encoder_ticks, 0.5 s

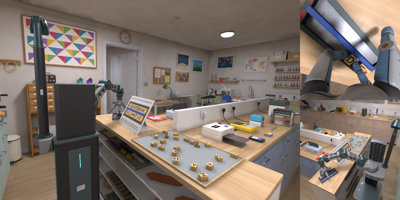R joints 67 -11 50 62 0 68 -31, 409 -567 36, 0 0 -100, 92 -40 0, 29, tips 0 -24 158, 114 0 147, 0 25 157, -114 0 146. Torso joints 576. Base. Camera -1143 191 417, 78 -61 -13, -61 -79 3
2811,1918,2612,2756,2042,2825,1690,29,0,-24,158,114,0,147,0,25,157,-114,0,146,576,0,0,2048

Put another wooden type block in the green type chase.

2809,1916,2604,2753,2058,2835,1680,33,0,-24,158,114,0,147,0,28,158,-114,0,146,576,0,0,2048
